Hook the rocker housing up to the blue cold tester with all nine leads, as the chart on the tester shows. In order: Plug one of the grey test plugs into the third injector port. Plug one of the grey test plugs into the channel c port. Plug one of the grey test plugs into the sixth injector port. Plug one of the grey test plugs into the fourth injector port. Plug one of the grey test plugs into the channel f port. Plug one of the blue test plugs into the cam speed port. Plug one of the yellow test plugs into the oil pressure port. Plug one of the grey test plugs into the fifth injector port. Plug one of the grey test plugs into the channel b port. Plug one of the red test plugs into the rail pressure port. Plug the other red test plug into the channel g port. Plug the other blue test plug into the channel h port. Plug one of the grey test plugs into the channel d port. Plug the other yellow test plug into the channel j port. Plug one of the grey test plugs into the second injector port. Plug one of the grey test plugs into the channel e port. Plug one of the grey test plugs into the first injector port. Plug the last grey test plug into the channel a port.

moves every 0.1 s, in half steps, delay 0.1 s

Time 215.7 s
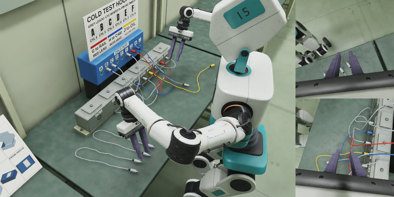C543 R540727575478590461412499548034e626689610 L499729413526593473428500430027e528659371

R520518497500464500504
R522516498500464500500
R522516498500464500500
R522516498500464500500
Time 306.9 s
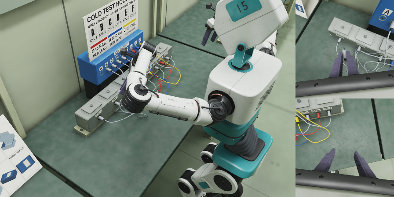C543 R592714603485597522581499559065e672676595 L472719500455589502504500600014e493659423

L487484549500536500500e496510511
L484482550500536500500
L480488555502536501500
L473498560502534501500
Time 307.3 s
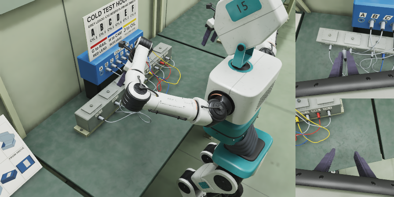C543 R592714603485597522581499559065e672676595 L469715510457589514531500595014e492660426

L461514564500528500500
L451526567500522500500
L443530566501516503500
L442528558501510503500
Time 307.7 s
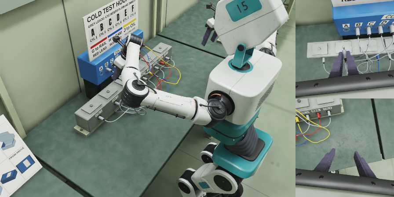C543 R592714603485597522581499559065e672676595 L461718524462590522551500586014e490663434

L451522541502506501500
L466514525
L483504510
L495500502
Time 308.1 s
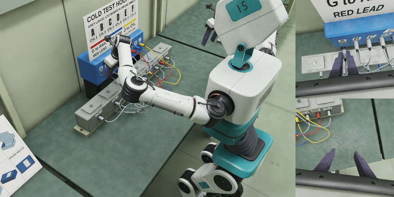C543 R592714603485597522581499559065e672676595 L451723534463590525556500583013e490667443

hold
hold
L496502500
L492502503
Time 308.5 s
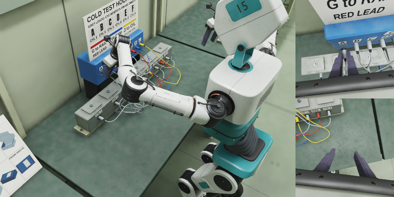C543 R592714603485597522581499559065e672676595 L450723534463589525555500583013e490667443

L491502505498500499500
L493500506
L495500507
L494498504
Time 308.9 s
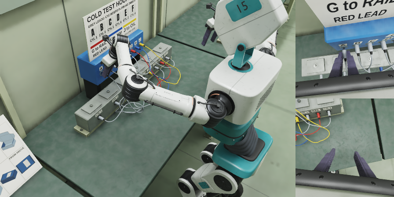C543 R592714603485597522581499559065e672676595 L448723535463590524555500583013e490667445

L495498502
L494500504
L492500503
L492500503
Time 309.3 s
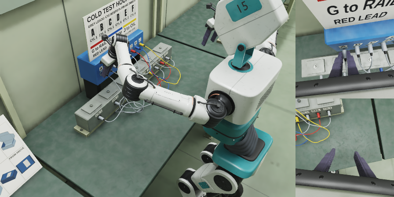C543 R593714603485597522581499559065e672676595 L447723536464590524555500583014e490668446

hold
hold
L491500505
L486498507
L484498507
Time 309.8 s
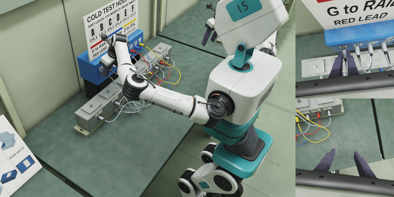C543 R593714603485597522581499559065e672676595 L447723536464590524556500583014e490668447

L484498508
L484498508
hold
L486498507
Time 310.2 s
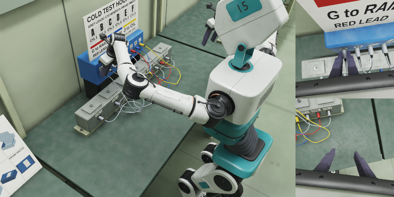C543 R593714603485597522581499559065e672676595 L446723537465591523556500583014e491668449

L487498506
L492498503
L496498500
L501498498
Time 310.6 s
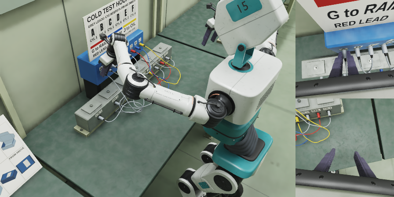C543 R592714603485597522581499559065e672676595 L446723537464590524556500583014e490668448

L503498497
hold
L503498497
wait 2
L504498495500500500515
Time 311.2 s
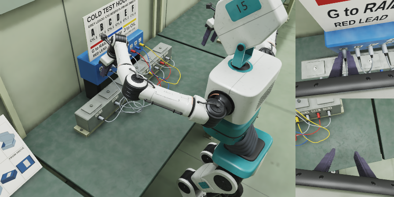C543 R592714603485597521581499559065e672676595 L446723537463589525556500583014e490668447

L504498495500500500513
hold
hold
hold
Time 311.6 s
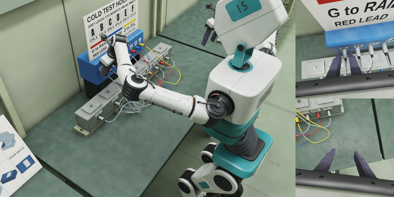C543 R592714603485597522581499559065e672676595 L446723536463589525556500583027e490668446

hold
hold
hold
L509480493
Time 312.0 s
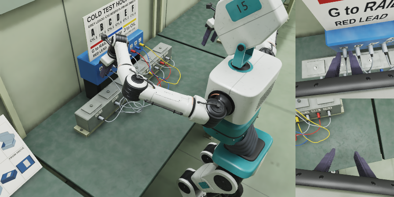C543 R592714603485597522581499559065e672676595 L447723536463589525556500583027e490668446

L519458486500500500504
L533444472e507466473
L545444462498500499513
L556460452
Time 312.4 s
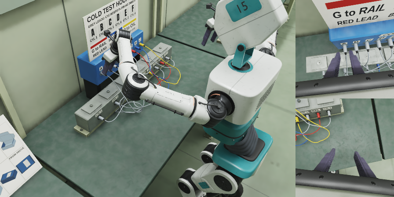C543 R592714603485597521581499559065e672676595 L452714532463589525556500583039e491664442

L562480443499500497510
L560490436
L559494433499500497515
L558498431499504497500
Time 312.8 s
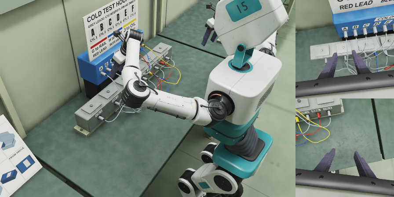C543 R592714603485597521581499559065e672676595 L465709519463590525556500583060e492661429

L556500430499508497516
L553500427499508497500e512508427
L552500424496510499515
L553502422497512497500
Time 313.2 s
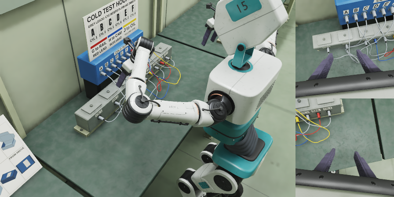C543 R592714603485597521581499559065e672676595 L477708503465590527560500580091e493662413

L550504425497512497507
L539504440497508497500
L527502461
L514502482498502499500
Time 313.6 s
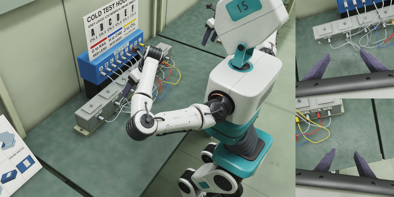C543 R592714603485597521581499559065e672676595 L487709489468590528566500575103e497668399

hold
hold
hold
hold
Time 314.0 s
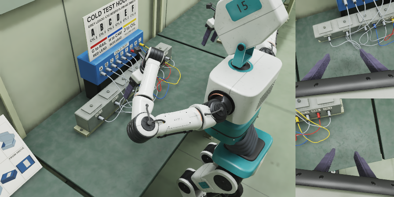C543 R592714603485597522581499559065e672676595 L488709488468590528566500575103e498669397

hold
hold
hold
hold
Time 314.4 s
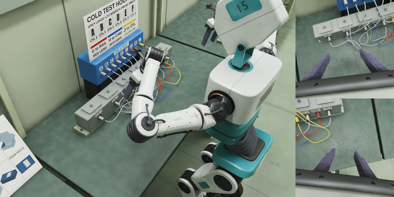C543 R592714603485597522581499559065e672676595 L488709488468591528566500575103e498669397

hold
hold
hold
hold
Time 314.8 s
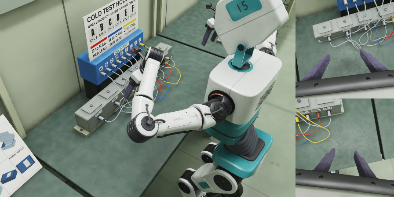C543 R592714603485597522581499559065e672676595 L488709488468591528566500575103e498669397

done
